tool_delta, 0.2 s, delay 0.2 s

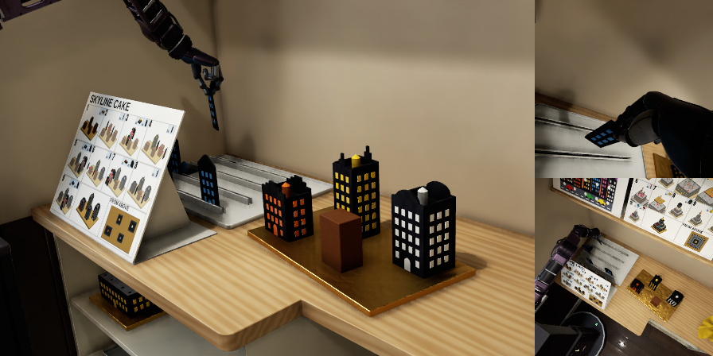R -164 251 1521, 8 100 3, 96 -8 26, 0, tips 13 32 105, 20 44 106, 6 45 105, -8 33 51, -18 33 46. Base. Camera 486, -2 31 95, 100 8 0

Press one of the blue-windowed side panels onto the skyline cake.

R460500487496498523499t501507497i499495498m500498499r500500500l500500499 B500500500
